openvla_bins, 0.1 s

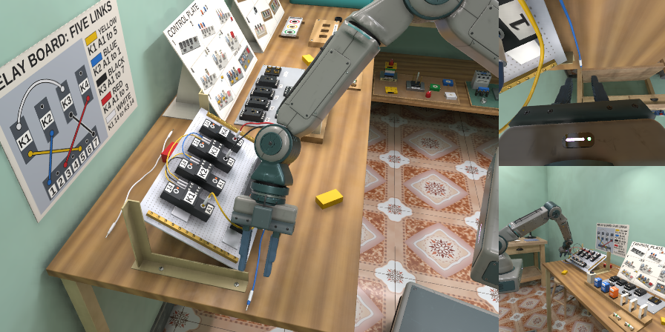R 11 182 785, -18 98 4, 97 19 -18, 36. Base. Camera 708, -1 -77 -64

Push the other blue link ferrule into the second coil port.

128 132 129 127 129 127 83 128 128 128
